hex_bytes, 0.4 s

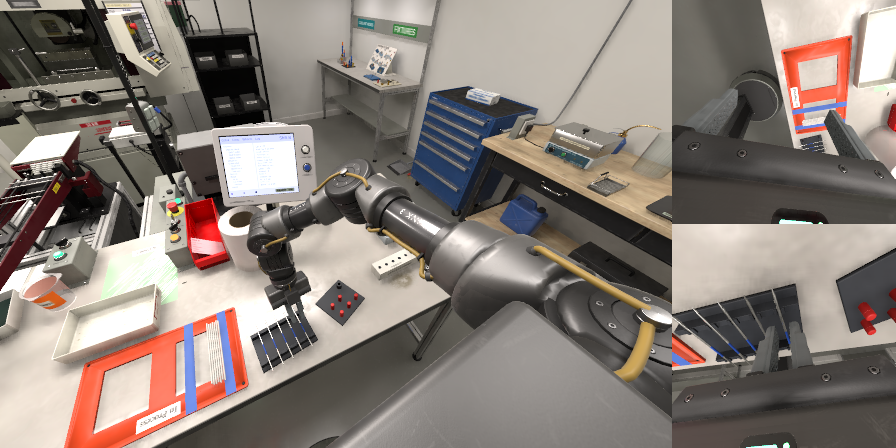R -111 677 338, 19 94 -30, 85 0 52, 16. L -535 374 29, 0 100 1, -2 -1 100, 110. Base. Camera 722, 0 69 73, 100 0 0

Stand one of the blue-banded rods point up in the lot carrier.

8397F08A17F77F97E3DBD800800800800800800000800800800
